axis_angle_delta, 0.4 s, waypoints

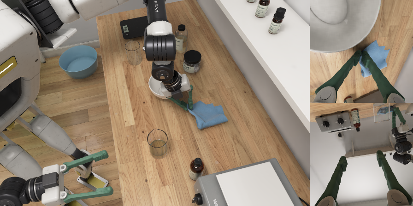R 513 6 191, 70 72 -2, -72 70 0, 90. L 561 422 35, 30 21 -93, 75 54 37, 2. Camera 792 -105 828, -36 48 -80, 85 53 -6

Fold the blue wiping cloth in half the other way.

right position: 0.0 0.0 0.0
left position: -0.7 -0.5 -0.9; rotation: 0.81 -0.52 0.28 4.1; gripper: 1.6
